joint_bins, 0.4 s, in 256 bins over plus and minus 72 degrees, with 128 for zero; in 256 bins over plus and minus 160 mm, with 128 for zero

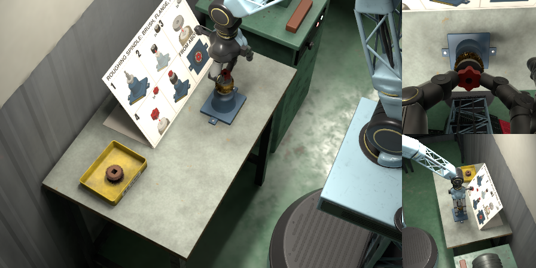R joints 1 17 -5 123 2 40 90, 573 -52 175, 0 0 -100, -13 -99 0, 26, tips 0 -26 175, 30 94 177, 0 24 177, -30 94 177. Torso joints 471. Camera 135 1018 1656, 23 -48 -85, -90 -43 0

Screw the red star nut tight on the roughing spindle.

115 129 114 128 134 129 191 19 128 128 128 128 128 128 128 128 128 128 128 128 128
